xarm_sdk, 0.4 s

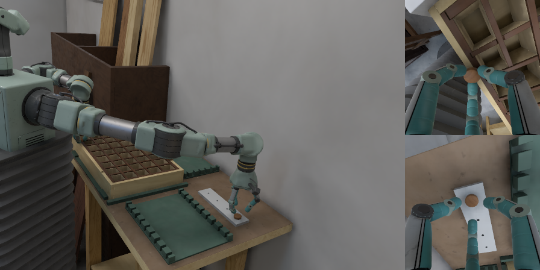R 329 -760 52, 0 0 -100, -27 96 0, 42, tips 0 -29 147, 25 14 147, -25 14 146. L 359 5 88, 0 7 -100, 87 -49 -3, 22, tips 0 18 146, 17 -10 146, -17 -10 146. Base. Camera -691 -1046 715, 85 38 -37, 44 -89 11
right.set_servo_cartesian([329.1, -759.8, 52.2, 179.8, 0.0, -164.3])
right.set_gripper_position(249)
right.move_thumb(0.0, -29.0, 146.9)
right.move_index(24.7, 14.3, 146.6)
right.move_middle(-24.8, 14.4, 146.4)
left.set_servo_cartesian([358.5, 4.6, 87.8, -178.0, -3.4, 60.5])
left.set_gripper_position(131)
left.move_thumb(0.0, 18.1, 146.1)
left.move_index(16.7, -10.1, 146.0)
left.move_middle(-16.8, -9.5, 146.3)
base.move(0.0, 0.0, 0.0)

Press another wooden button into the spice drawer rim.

right.set_servo_cartesian([329.1, -759.7, 52.3, 179.8, 0.0, -164.3])
right.set_gripper_position(250)
right.move_thumb(0.0, -29.4, 146.8)
right.move_index(25.4, 14.5, 147.2)
right.move_middle(-24.7, 14.3, 147.0)
left.set_servo_cartesian([358.1, 4.4, 85.8, -178.0, -3.4, 60.5])
left.set_gripper_position(42)
left.move_thumb(0.0, 6.8, 140.7)
left.move_index(0.8, -1.0, 137.4)
left.move_middle(-0.3, -0.6, 137.8)
